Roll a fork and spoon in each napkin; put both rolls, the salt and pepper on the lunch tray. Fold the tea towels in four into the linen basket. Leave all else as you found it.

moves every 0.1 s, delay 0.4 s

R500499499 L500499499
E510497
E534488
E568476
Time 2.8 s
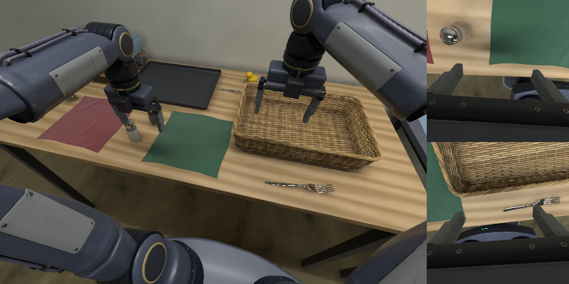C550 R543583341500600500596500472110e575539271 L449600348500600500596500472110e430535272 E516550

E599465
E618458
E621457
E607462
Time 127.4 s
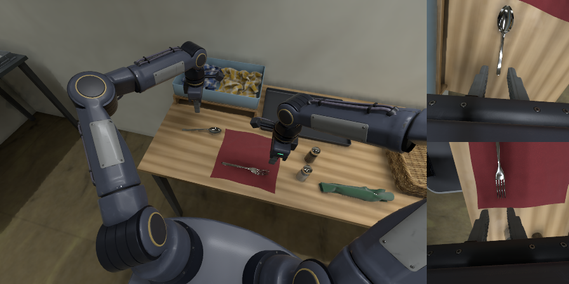C555 R551643332501600500526499596028e591546276 L484643392500600500495500400030e429578337 E515555

E466500
E457500
E465500
hold
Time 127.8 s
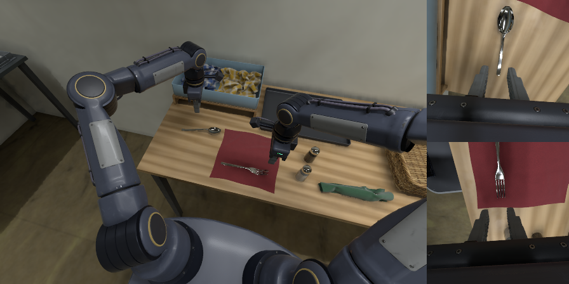C555 R550643333500600500526500597028e590546277 L483643392500600500495500400030e428578337 E515555

hold
hold
hold
hold
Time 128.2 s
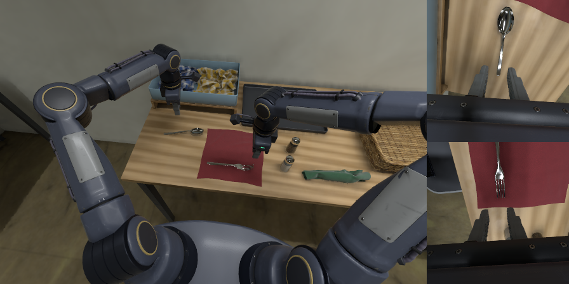C555 R534643339500600500511500599028e582546290 L458643388500600500511500401030e412578324 E506555

hold
L501512497
L502525496500500500503
L502531495
L502530496
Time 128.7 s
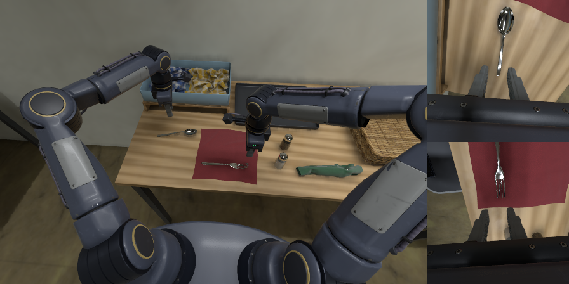C555 R532643340500600500509500600028e581546292 L456643387500600500512500401030e411578323 E505555

L502531495e496516505
L501530496500500500495
R501500499 L501525497
L501521499
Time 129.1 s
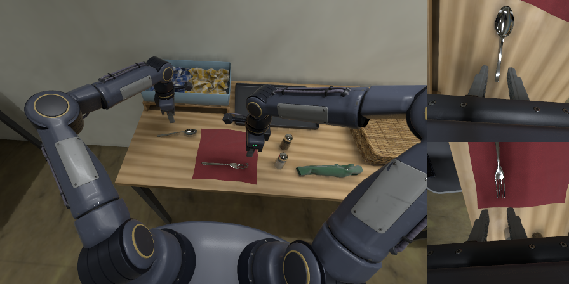C555 R532643340500600500509500600028e581546292 L456655386500600500512500401033e410582324 E505555

L501519499
R500499499 L501517499
L501510499
L500503499
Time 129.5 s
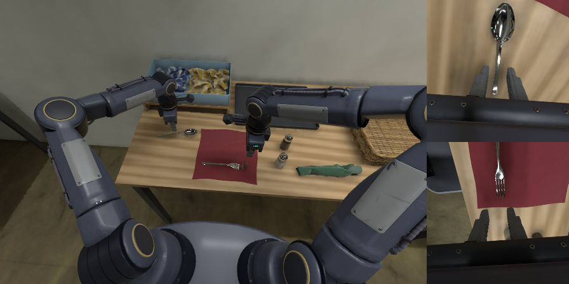C555 R532643340500600500509500600028e581546292 L457667385500600500512500401028e409588326 E505555

hold
hold
L503508499
L506516499500500500487
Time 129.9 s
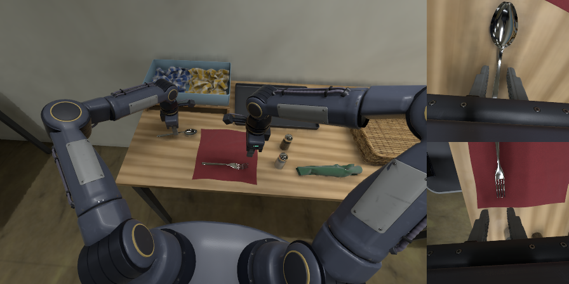C555 R532643340500600500509500600028e581546292 L457672385500600500512500401028e409590327 E505555

L505513499e502512504
L502505499
hold
L501500499
L501500499500500500483
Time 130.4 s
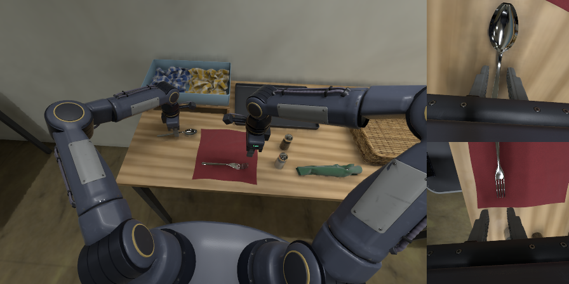C555 R532643340500600500509500600028e581546292 L458677385500600500512500401028e410593328 E505555

hold
hold
hold
hold
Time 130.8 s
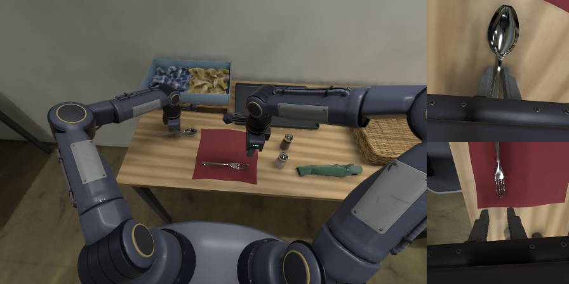C555 R532643340500600501509499600028e581546292 L459677385500600500512500401015e410593329 E505555

L500499499
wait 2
L502481497
R501500498 L505466494
R505500495 L516470486501502500500
R510501493 L527486477500504500500
R512502492 L532494474500504500500e508495503
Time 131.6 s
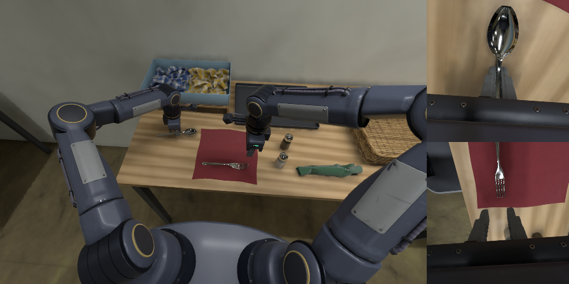C555 R532643340500600500509500600028e581546291 L459675384500600500512500401006e410592328 E505555

R512503491 L533495474500504500500e509497504
R511502491 L532496474500505500500
R512502490 L533495473500505500500
R512502491 L533494473499505500500
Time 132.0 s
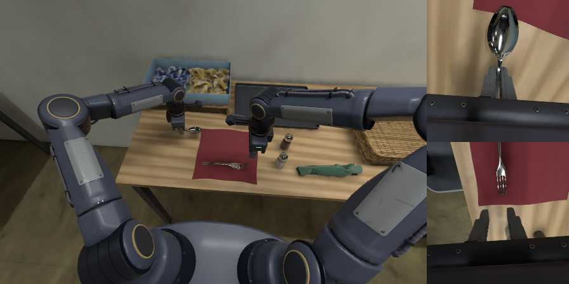C555 R535644338500600500509500600028e582545289 L468667377500600501508501400006e412585327 E505555

R511502491 L532495473499505499500
R507501494 L531498475500504499500e515500507
L530502478500504500500e517503508
L529504479500504500500e519504509
